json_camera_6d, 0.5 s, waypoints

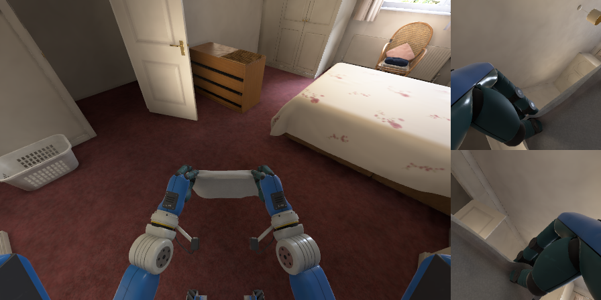R 92 67 532, -24 -37 90, -10 -91 -40, 0, tips 16 33 124, 21 46 124, 4 44 125. L -94 67 532, 24 -37 90, -10 91 40, 0, tips 16 -33 124, 22 -47 124, 4 -45 124. Base. Head 0 45. Camera 1500, 0 -71 -71
{"right": {"position": [0.092, 0.067, 0.532], "rotation": [-0.967, 0.181, -0.179, -0.096, -0.911, -0.400], "gripper": 0.000, "thumb": [0.016, 0.033, 0.124], "index": [0.021, 0.046, 0.124], "middle": [0.004, 0.044, 0.125]}, "left": {"position": [-0.094, 0.067, 0.532], "rotation": [0.966, 0.182, -0.184, -0.095, 0.910, 0.402], "gripper": 0.000, "thumb": [0.016, -0.033, 0.124], "index": [0.022, -0.047, 0.124], "middle": [0.004, -0.045, 0.124]}, "base": [0.000, 0.000, 0.000], "head": [0.001, 0.786]}

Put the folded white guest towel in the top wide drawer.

{"right": {"position": [0.093, 0.067, 0.532], "rotation": [-0.967, 0.181, -0.180, -0.096, -0.911, -0.400], "gripper": 0.000, "thumb": [0.019, 0.061, 0.111], "index": [0.019, 0.028, 0.115], "middle": [0.005, 0.036, 0.119]}, "left": {"position": [-0.093, 0.067, 0.532], "rotation": [0.966, 0.184, -0.182, -0.098, 0.911, 0.402], "gripper": 0.000, "thumb": [0.017, -0.046, 0.120], "index": [0.020, -0.037, 0.120], "middle": [0.004, -0.042, 0.123]}, "base": [0.031, 0.002, 0.000], "head": [0.002, 0.786]}
